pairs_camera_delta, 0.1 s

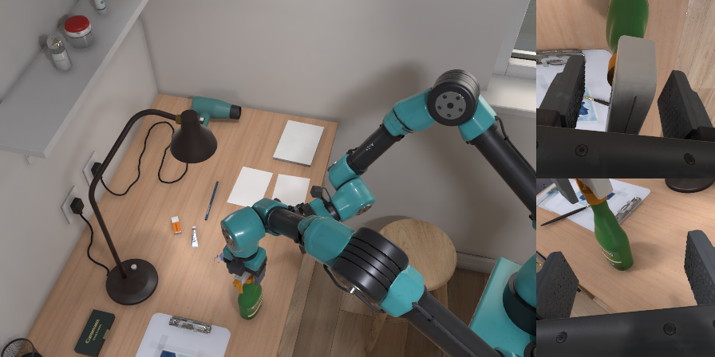R 71 145 1626, -87 49 -9, -44 -68 58, 94. L -54 237 1561, 3 63 77, 88 34 -32, 65. Camera 1551, -3 -63 -77

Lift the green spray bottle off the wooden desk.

R: position x=+0 y=+0 z=+0 | L: position x=+0 y=+0 z=+0 grip=-8
